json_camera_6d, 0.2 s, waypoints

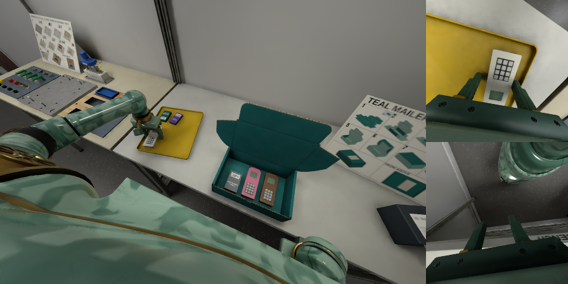R 253 361 469, 16 54 82, -90 -26 35, 50. L -286 -31 704, 0 56 83, -98 -15 11, 67. Base. Head 24 55. Camera 1443, 0 -57 -82
{"right": {"position": [0.253, 0.361, 0.469], "rotation": [-0.408, 0.797, -0.446, -0.898, -0.264, 0.350], "gripper": 0.050}, "left": {"position": [-0.286, -0.031, 0.704], "rotation": [-0.181, 0.813, -0.554, -0.983, -0.148, 0.105], "gripper": 0.067}, "base": [0.000, 0.000, 0.000], "head": [0.416, 0.961]}

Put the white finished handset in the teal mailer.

{"right": {"position": [0.253, 0.361, 0.469], "rotation": [-0.408, 0.797, -0.446, -0.898, -0.264, 0.351], "gripper": 0.050}, "left": {"position": [-0.286, -0.032, 0.704], "rotation": [-0.173, 0.814, -0.555, -0.985, -0.141, 0.100], "gripper": 0.027}, "base": [0.000, 0.000, 0.000], "head": [0.414, 0.961]}
